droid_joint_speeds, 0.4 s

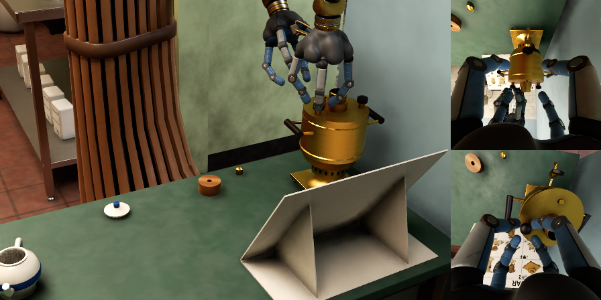R joints -60 44 76 83 -43 -94 -46, 686 -64 283, 0 1 -100, 86 51 0, 39, tips 0 -29 178, 28 0 179, 0 29 179, -29 0 179. L joints 4 -25 -13 121 12 -51 -69, 528 81 268, 66 -32 -68, -14 84 -53, 95, tips 0 57 179, 57 0 178, 0 -57 179, -57 0 179. Torso joints 623. Base. Camera 1418 -1289 908, -56 67 -48, 76 65 3

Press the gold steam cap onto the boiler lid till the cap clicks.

[-0.01, 0.04, -0.06, 0.13, -0.04, -0.15, -0.05, 0.80, 0.000, 0.000, 0.000, 0.000, 0.000, 0.000, 0.000, 0.000, 0.000, 0.000, 0.000, 0.000, 0.00, 0.00, 0.00, 0.00, 0.00, 0.00, 0.00, 0.51, 0.000, 0.000, 0.000, 0.000, 0.000, 0.000, 0.000, 0.000, 0.000, 0.000, 0.000, 0.000, 0.000, 0.000, 0.000, 0.000]
